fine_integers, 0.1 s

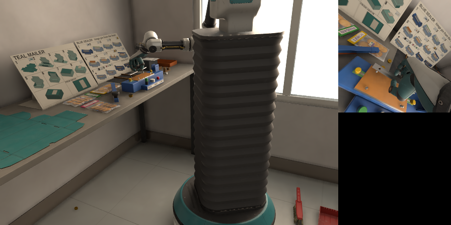R 421 -427 869, 2 0 -100, 80 -60 2, 6, tips 18 32 107, 18 60 109, 7 45 64, -10 42 57, -22 41 52. Base. Camera 395 1231 1277, -9 -92 -38, -99 11 -5
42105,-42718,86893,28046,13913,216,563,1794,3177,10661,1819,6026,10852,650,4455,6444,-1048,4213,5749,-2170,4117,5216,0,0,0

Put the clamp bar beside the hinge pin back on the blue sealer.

42006,-42677,86262,28179,13978,437,0,1852,3456,10429,1878,5544,10580,651,4411,6469,-1066,4235,5723,-2106,4036,5277,0,-3,-2
